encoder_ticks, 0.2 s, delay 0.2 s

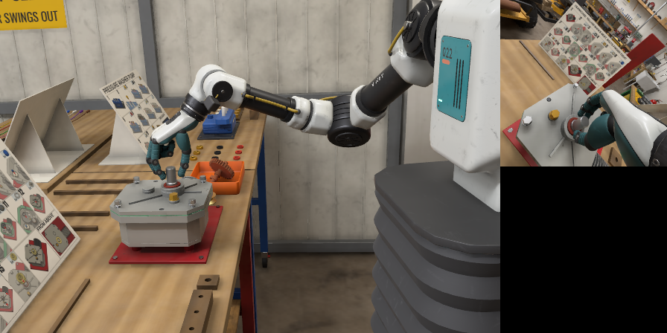R joints 14 48 103 49 -73 3, 500 -437 1053, 3 0 -100, 99 11 4, 26, tips 15 25 125, 24 66 125, 6 66 126, -10 40 66, -21 39 60. Torso joints 462. Base. Camera 421 696 1442, -8 -94 -32, -99 10 -4
2210,2592,3215,2601,1212,2085,26,15,25,125,24,66,125,6,66,126,-10,40,66,-21,39,60,462,0,0,2048

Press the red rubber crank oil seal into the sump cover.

2205,2583,3207,2594,1220,2078,13,15,33,123,23,62,125,6,63,124,-10,41,65,-21,39,59,462,0,0,2048
